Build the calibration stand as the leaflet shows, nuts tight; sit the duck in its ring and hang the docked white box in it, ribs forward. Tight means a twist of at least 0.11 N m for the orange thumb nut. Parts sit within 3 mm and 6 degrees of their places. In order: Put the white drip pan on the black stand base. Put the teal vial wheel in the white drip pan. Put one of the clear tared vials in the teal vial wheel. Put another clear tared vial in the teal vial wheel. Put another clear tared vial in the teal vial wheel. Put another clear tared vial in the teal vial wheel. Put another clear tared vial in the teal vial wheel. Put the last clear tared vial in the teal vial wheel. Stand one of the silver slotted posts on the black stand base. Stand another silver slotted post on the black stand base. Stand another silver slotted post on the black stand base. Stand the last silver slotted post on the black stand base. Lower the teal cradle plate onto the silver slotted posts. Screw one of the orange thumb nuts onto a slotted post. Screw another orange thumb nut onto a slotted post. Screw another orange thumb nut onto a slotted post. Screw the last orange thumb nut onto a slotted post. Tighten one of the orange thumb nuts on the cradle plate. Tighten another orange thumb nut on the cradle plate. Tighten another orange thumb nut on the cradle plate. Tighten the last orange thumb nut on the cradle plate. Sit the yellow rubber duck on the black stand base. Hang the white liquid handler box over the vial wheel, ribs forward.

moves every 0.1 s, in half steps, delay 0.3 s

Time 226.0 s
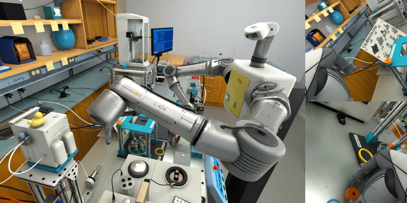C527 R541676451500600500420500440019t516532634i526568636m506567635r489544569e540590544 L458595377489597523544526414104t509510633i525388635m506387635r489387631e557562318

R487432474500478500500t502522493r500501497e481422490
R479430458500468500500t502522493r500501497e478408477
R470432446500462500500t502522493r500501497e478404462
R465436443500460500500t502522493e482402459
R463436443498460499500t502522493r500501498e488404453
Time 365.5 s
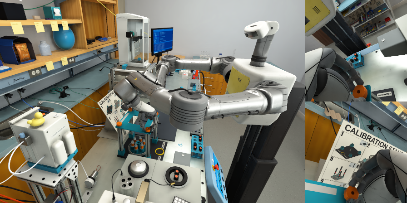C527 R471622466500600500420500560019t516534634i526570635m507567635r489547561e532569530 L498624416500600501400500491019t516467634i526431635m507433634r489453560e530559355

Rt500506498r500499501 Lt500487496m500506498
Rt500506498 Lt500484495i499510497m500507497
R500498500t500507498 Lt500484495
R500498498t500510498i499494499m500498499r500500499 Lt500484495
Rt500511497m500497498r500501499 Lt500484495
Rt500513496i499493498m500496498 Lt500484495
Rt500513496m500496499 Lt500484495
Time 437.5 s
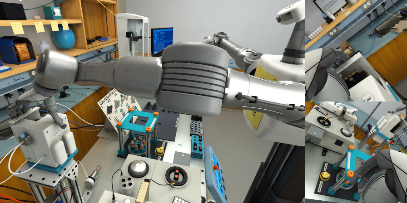C527 R532592482500600500443500418040t514523634i526579635m506579635r489544571e620532549 L413580363495600501597505476104t506532619i525367621m506366621r489366617e517521310

Li500502501m500510507r500510507
Li500500499m500510507r500510507
Lt500498502i500504502m500501500r500501500
Lt499484509i500513506m500503499r500505502
Lt498469514i499521507m500508499r500508502
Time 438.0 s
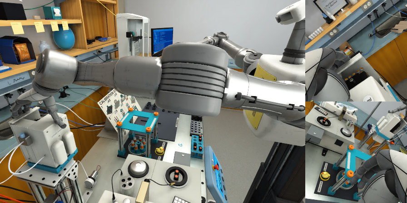C527 R532592482500600500443500418040t514523634i526579635m506579635r489544571e620532549 L412580363495600501597505476104t506533619i525372625m506377630r489376626e517521310

Lt497462511i499526507m500512501
Lt496470507m500512501r500508502
Lt496468507i499525507m500515503r500508502
Lt496467506
Lt495467506m500515503
Lt495468507
Lt494469506
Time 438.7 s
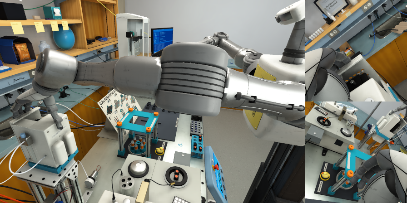C527 R532592482500600500443500418040t514523634i526579635m506579635r489544571e620532549 L412579363495600501597505476104t508518629i525381628m506382630r489381627e517521310

L507500496t494469506
L505494497t494468506
L504488496t493469506m500514502
L504482496t493469506
L507478496t492469506r501507502
L509474500t492470506
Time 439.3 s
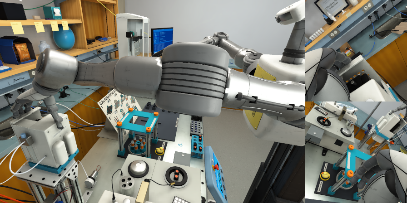C527 R532592482500600500443500418040t514523634i526579635m506579635r489544571e620532549 L412579363494600502597506476104t508519629i525382630m506383631r489382628e517521310

L509476500t492470506
Lt491470506m500513502r500507502
Lt491470506
Lt491470506
Lt491470506
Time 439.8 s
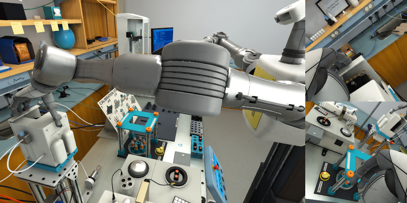C527 R532592481500600500443500418040t514523634i526579635m506579635r489544571e621532549 L412576363494600502597506476104t508520628i525383630m507384632r489383628e518520309

L511482508t491470506r500508502
L512466519t491470506e493486530
L513452527t491470506e492480538
L515442530t491470506i499521505
L517446530t491470506
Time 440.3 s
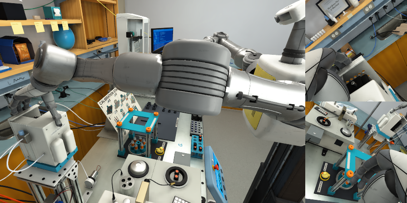C527 R532592481500600500443500418040t514523634i526579635m506579635r489544571e621532549 L412576363494600502597506476104t508520628i525383630m507384632r489384629e518520310

L517448530t491470506
L520456530t491470506
L524454535t491470506
L529456541t491470506m500513502
L535456548t491470506r501508502e499478534
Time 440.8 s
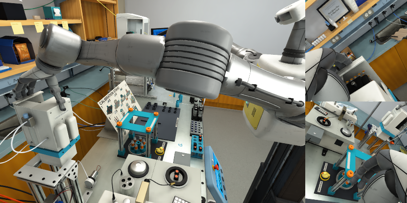C527 R532592482500600500443500418040t514523634i526579635m506579635r489544571e621532549 L414565370494600502597507476104t508520628i526383631m507384632r489384629e518514314

L539460552t491470506m500513501e502476530
L544466552t491470506e503478528
L545468554499500498500t491470506r500509503e503482528
L545468554t491470506e502482530
L545466556t491470506r500510503e502480530
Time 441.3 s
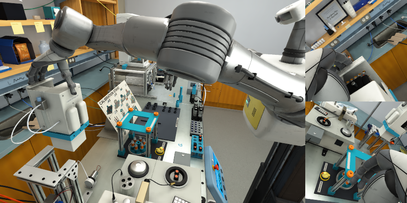C527 R532592481500600500443500418040t514523634i526579635m506579635r489544571e620532549 L420556382495600501597506476104t507521628i526384631m507385633r490384629e519508318

L548466557t491470506r500511503e501480533
L548468557t491470506e502482535
L548470557t491470506r500512503e503482534
L549472554t491470506e504484531
L550474551t491470506e504482531
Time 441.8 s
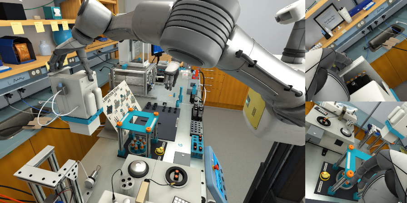C527 R532592482500600500443500418040t514523634i526579635m506579635r489544571e620532549 L431549396495600501597505477104t507521628i526384631m507385633r490384630e521502323

L553478549t492470506e504484531
L554480551t492470506e504486531
L557482548500502500500t492470506e505486529
L557484543t492470506e506484526
L559488542t492470506m500513501r501511503e506484526
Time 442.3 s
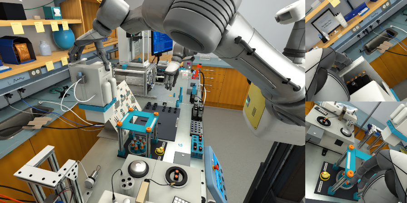C527 R532592482500600500443500418040t514523634i526579635m506579635r489544571e620532549 L443544411495600501597505477104t507521628i526384631m507385633r490384630e523497328

L559492542t492470506e504488527
L561492541499502498500t492470506r501510503e504488527
L562494539t492470506r500508502e506488526
L561496537500502500500t492470506m499514501r500507502e506488526
L561496537t492470506e507488528
